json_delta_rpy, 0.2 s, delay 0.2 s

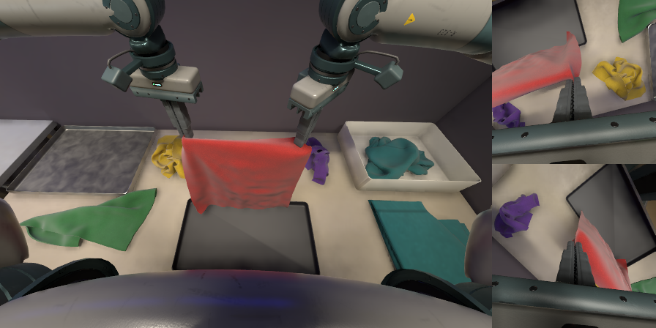R 427 -126 349, 0 1 -100, -71 71 0, 2. L 441 165 347, 0 -1 -100, 17 99 -1, 2. Base. Camera 125 2 677, 57 2 -82, 3 -100 0

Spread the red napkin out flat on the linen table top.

{"right": {"position": {"x": 24.5, "y": 0.1, "z": -18.0}}, "left": {"position": {"x": 24.4, "y": -0.1, "z": -19.0}, "rotation": {"roll": 0.1, "pitch": 0.4, "yaw": -0.2}, "grip": 0.01}}
